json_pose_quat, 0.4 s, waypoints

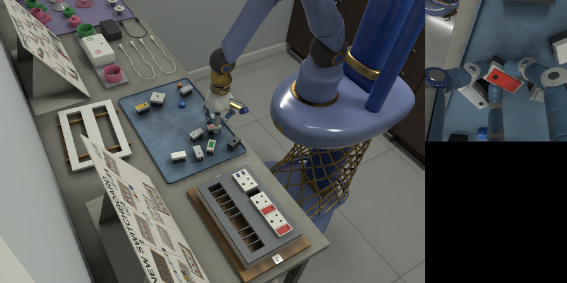R 407 -60 38, 0 0 -100, 100 -9 0, 21, tips 0 -18 146, 17 9 146, -17 9 146. Base. Camera 891 677 927, -36 -57 -74, -87 49 5
{"arm": {"position": [0.407, -0.060, 0.038], "rotation": [0.002, 0.737, 0.676, 0.001], "gripper": 0.021, "thumb": [0.000, -0.018, 0.146], "index": [0.017, 0.009, 0.146], "middle": [-0.017, 0.009, 0.146]}, "base": [0.000, 0.000, 0.000]}

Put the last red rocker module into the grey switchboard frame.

{"arm": {"position": [0.408, -0.058, 0.072], "rotation": [0.000, 0.737, 0.676, 0.001], "gripper": 0.007, "thumb": [0.000, -0.013, 0.144], "index": [0.007, 0.004, 0.142], "middle": [-0.007, 0.005, 0.142]}}
